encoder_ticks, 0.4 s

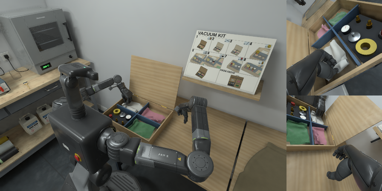R joints 87 74 -70 101 105 -69 -25, 470 -332 188, 0 0 -100, 64 77 0, 58, tips 15 10 125, 21 83 125, 4 83 125, -12 83 122, -28 86 110. L joints 64 39 -53 80 89 -85 -57, 519 193 42, 0 12 -99, 0 99 12, 0, tips 15 -39 124, 21 -55 125, 4 -52 127, -13 -48 122, -28 -49 110. Torso joints 247. Base. Camera -216 -576 903, 63 49 -60, 58 -81 -6
3040,2895,1251,3199,3245,1264,1766,58,15,10,125,21,83,125,4,83,125,-12,83,122,-28,86,110,2779,2487,1443,2963,3059,1082,1398,0,15,-39,124,21,-55,125,4,-52,127,-13,-48,122,-28,-49,110,247,0,0,2048

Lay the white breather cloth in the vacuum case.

3040,2895,1251,3200,3245,1264,1766,58,15,10,125,21,83,125,4,84,125,-12,84,122,-28,85,109,2780,2482,1442,2967,3057,1083,1405,20,15,-26,125,21,-67,126,4,-68,126,-13,-72,123,-29,-70,111,247,0,0,2048
